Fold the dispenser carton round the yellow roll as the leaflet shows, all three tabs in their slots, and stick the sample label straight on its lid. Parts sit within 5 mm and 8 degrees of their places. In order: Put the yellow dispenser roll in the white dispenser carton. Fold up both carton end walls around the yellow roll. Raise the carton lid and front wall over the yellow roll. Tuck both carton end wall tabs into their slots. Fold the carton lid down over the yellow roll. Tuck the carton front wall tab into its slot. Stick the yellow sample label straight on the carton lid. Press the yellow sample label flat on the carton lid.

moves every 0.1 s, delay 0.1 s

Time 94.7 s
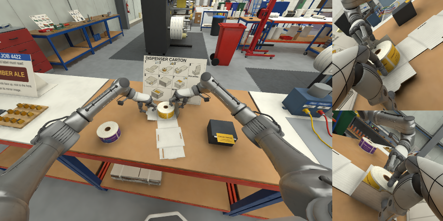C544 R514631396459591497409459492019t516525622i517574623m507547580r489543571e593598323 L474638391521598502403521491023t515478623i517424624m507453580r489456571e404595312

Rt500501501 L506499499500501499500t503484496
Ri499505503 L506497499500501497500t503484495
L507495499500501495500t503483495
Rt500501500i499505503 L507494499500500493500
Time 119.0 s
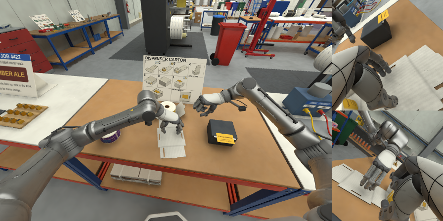C544 R541616364454589497411454492005t515525622i523545569m507547580r489543571e627598296 L507636350501600500400501491053t513484634i525415635m506414636r489414631e407601309

L499507499
L499505499
L499504499
L499503499
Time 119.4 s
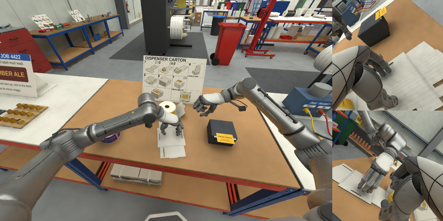C544 R541616364454589497411454492005t515525622i523545569m507547580r489543571e627598296 L507639350501600500400501491053t513484634i525415635m506414636r489414631e407603308

hold
hold
L499502499
L499502497i499499500m500501500
L500502495t500499500
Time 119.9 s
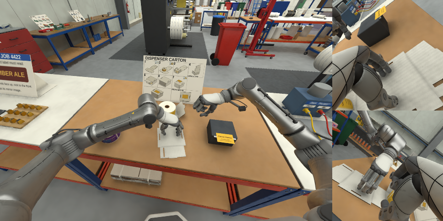C544 R541616364454589497411454492005t515525622i523545569m507547580r489543571e627598296 L507640350501600500400501491053t513484634i525415635m506414635r489414631e407603308

L500502491
L500502488i500498501
L500502486
L500502486
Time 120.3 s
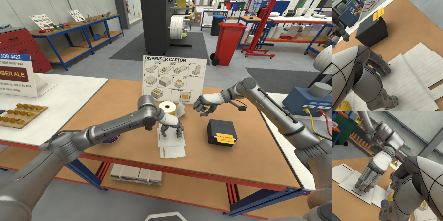C544 R541616364454589497412454492005t515525622i523545569m507547580r489543571e627598296 L507640347501600501400501491053t513484634i524414636m506415635r489414631e406604307

L499503486i502501499m500499500
L499503486t500501500i503502499
L499503487i504503499
L500503489i502501500
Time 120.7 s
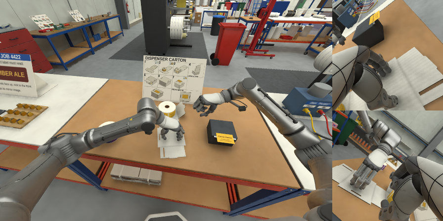C544 R541616364454589497411454492005t515525622i523545569m507547580r489543571e627598296 L508640342501600501400501491053t513484634i526415635m506414635r489414631e405606305

L499502492i499500500
Li496498501
Lt500499501i496498501
Lt500498501i495498501
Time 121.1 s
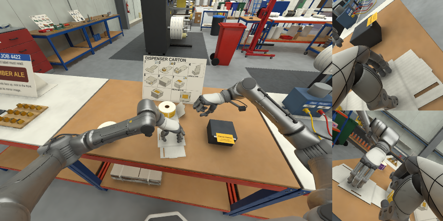C544 R541616364454589497411454492005t515525622i523545569m507547580r489543571e627598296 L508640340501600500400501492053t513485634i525416635m506414635r489414631e405606305

Li496497501
L499504500t500498500i499497500
L499505500
L499506500t500500499i504500499
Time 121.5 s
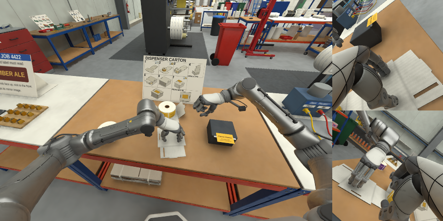C544 R541616364454589497411454492005t515525622i523545569m507547580r489543571e627598297 L508640340501600500400501492053t513484635i522414636m506414635r489414631e405606305

L499507500i504500499
Lt500499498i504500499
Li505500500
L498506499t501497499i504500501m500499502
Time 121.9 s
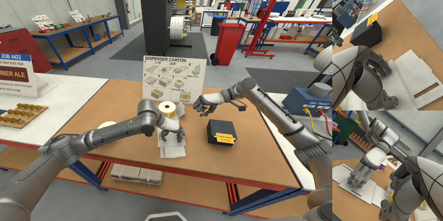C544 R541616364454589497412454492005t515525622i523545569m507547580r489543571e627598297 L508640341501600500400501491054t513486633i525415634m507415634r489414631e405606305

Lt501495501i502502501
hold
Lt500501503i496499501m499498501
Lm499497500
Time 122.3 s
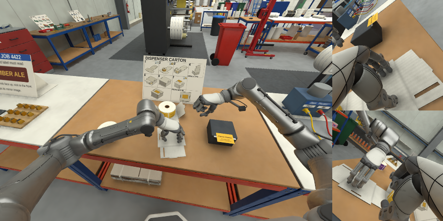C544 R541616364454589497411454492005t515525622i523545569m507547580r489543571e627598297 L508640341502600501400502492051t513483633i528416635m507415635r489414631e405607305

Lt499503502i495497501
Lt499505501i496497500
L498507497t499506500m500501500
L498507495t499507498i499497499
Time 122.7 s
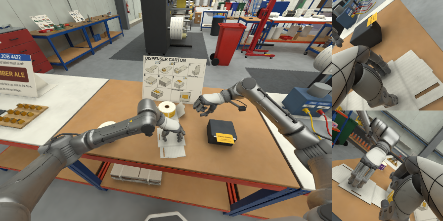C544 R541616364454589497412454492005t515525622i523545569m507547580r489543571e627598297 L508640341501600501400501492053t513483635i522414636m506412635r489414631e405606306

L498507493
L498507492
L498506491t500497500i504501501m501501500
L499506490t501493501i504503501m502502501
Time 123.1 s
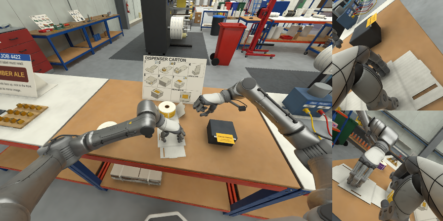C544 R541616364454589497411454492005t515525622i523545569m507547580r489543571e627598296 L508640339502600501400502491058t512488633i521412635m506414635r489414631e405607304

L499506491t502490501i504505501m503502501
L499506492t502488501i504506501m501501500
Lt502487500i503506500m500499500
Lt502488499m498498500
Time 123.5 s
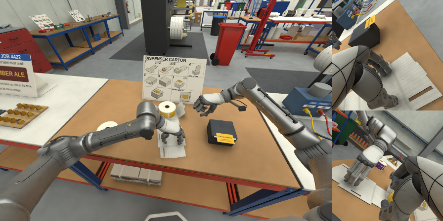C544 R541616364454589497411454492005t515525622i523545569m507547580r489543571e627598296 L508640337501600501400501491051t513483635i526416636m508416636r489414631e404608304

hold
hold
R497499503500500499500 L499499498499500499500
R495499508501500498500 L498491499
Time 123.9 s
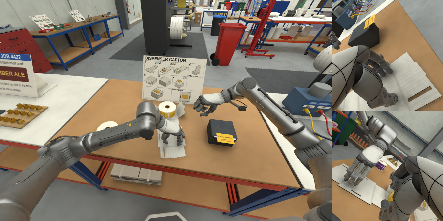C544 R541616364454589497411454492005t515525622i523545569m507547580r489543571e627598296 L508640337501600500400501491046t514478634i527418636m506414635r489414631e404608304

R493500512502499497500 L496481503500500497500t498509500i497495500
R491500514502499496500 L494476506500500497500
R490500515502499496500 L490479509500499498500
R491500516503499496500e488493518 L487484512500498499500i500499500
